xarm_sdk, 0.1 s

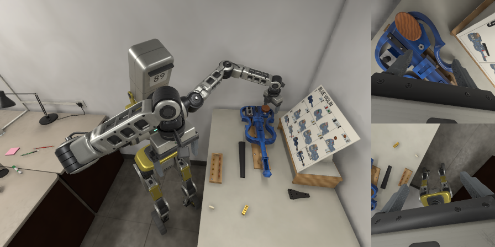R 397 -73 495, 0 0 -100, 0 -100 0, 110. L 186 729 180, -5 20 -98, 98 -17 -9, 83. Base. Camera 704 -205 931, -65 37 -66, 56 83 -9
right.set_servo_cartesian([396.7, -73.0, 494.9, 180.0, 0.0, 0.0])
right.set_gripper_position(850)
left.set_servo_cartesian([186.0, 729.3, 179.6, -174.9, -10.7, 79.5])
left.set_gripper_position(645)
base.move(0.0, 0.0, 0.0)

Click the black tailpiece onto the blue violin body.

right.set_servo_cartesian([396.7, -73.1, 494.8, 180.0, 0.0, 0.0])
left.set_servo_cartesian([212.8, 720.4, 210.7, -173.4, -6.6, 61.0])
left.set_gripper_position(832)
